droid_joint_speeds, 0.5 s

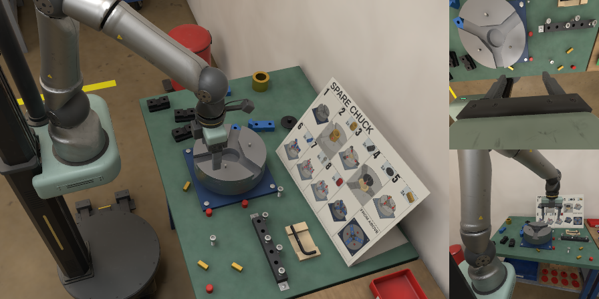R joints 49 8 10 111 -2 61 -38, 361 -272 235, 0 -1 -100, 0 -100 1, 78. Torso joints 539. Base. Camera 155 -967 1140, 21 59 -78, 95 -31 1

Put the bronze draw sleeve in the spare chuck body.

[-0.45, 0.19, 0.20, 0.00, -0.09, -0.16, 0.69, 0.42, 0.000, 0.000, 0.000, 0.000]
